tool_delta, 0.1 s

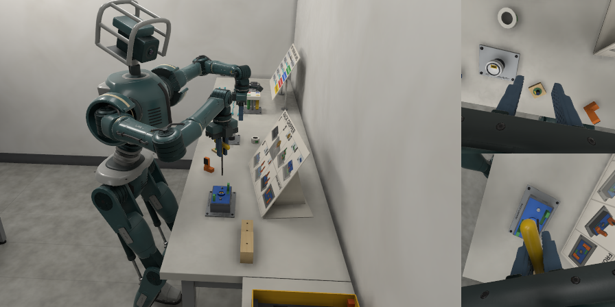R -21 643 1285, 1 100 0, 81 -1 59, 13. L 60 673 1732, 0 100 0, -4 0 -100, 42. Base. Camera 851, 1 45 89, 100 -2 0

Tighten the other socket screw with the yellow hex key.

R493496489500501454487 L500500500500500500500 B500500500
